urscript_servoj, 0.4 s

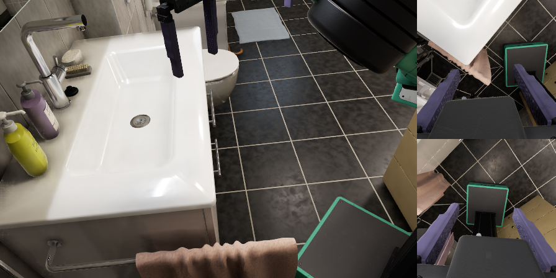R joints 112 11 -79 70 -73 111 -116, 389 32 512, 0 0 -100, 0 -100 0, 80. L joints -10 123 31 101 125 -99 26, 409 355 505, 0 0 -100, 0 -100 0, 80. Torso joints 730. Camera 49 687 785, 52 -49 -70, -75 -66 -9
servoj([1.9590, 0.1978, -1.3799, 1.2295, -1.2826, 1.9353, -2.0193]) # right
rq_move(0) # right
servoj([-0.1791, 2.1399, 0.5329, 1.7584, 2.1869, -1.7344, 0.4468]) # left
rq_move(0) # left
set_torso([0.730])

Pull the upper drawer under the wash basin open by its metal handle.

servoj([1.9497, 0.2510, -1.4184, 1.2950, -1.2652, 1.8461, -1.9920]) # right
rq_move(128) # right
servoj([-0.1794, 2.1408, 0.5336, 1.7581, 2.1888, -1.7352, 0.4476]) # left
